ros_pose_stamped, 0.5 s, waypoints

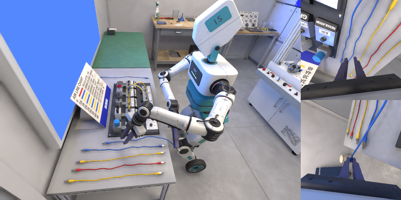R 330 385 31, 4 87 -49, 8 -49 -87, 12. L 630 357 86, 43 -1 -90, -43 88 -21, 23. Base. Camera 587 862 816, -13 -75 -65, -99 12 6
right_pose: {position: {x: 0.3298, y: 0.3853, z: 0.0310}, orientation: {x: -0.862, y: -0.022, z: -0.038, w: 0.506}}
right_gripper: {position: 0.0119}
left_pose: {position: {x: 0.6298, y: 0.3567, z: 0.0865}, orientation: {x: -0.240, y: 0.946, z: -0.057, w: 0.211}}
left_gripper: {position: 0.0234}
base: {forward: 0.0000, left: 0.0000, turn_left: 0.000}

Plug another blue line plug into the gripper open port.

right_pose: {position: {x: 0.3297, y: 0.3852, z: 0.0309}, orientation: {x: -0.862, y: -0.021, z: -0.039, w: 0.506}}
right_gripper: {position: 0.0000}
left_pose: {position: {x: 0.7218, y: 0.3202, z: 0.0870}, orientation: {x: 0.018, y: 0.931, z: -0.029, w: 0.362}}
